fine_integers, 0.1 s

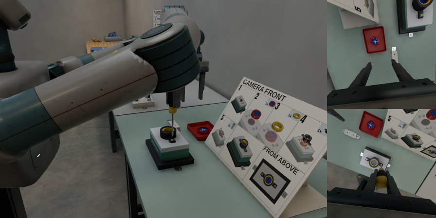R 510 112 223, 0 0 -100, 49 -87 0, 29. L 616 397 137, 0 0 -100, -97 -26 0, 75. Base. Camera 449 -659 511, 3 93 -37, 100 -4 -1
51001,11229,22349,30377,7974,-42,2897,61579,39658,13669,-24895,19134,-8,7484,0,0,0

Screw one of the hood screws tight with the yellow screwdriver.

50911,11120,22067,31364,-1591,-58,1953,61595,39664,13644,-24891,19142,18,7484,11,-4,5
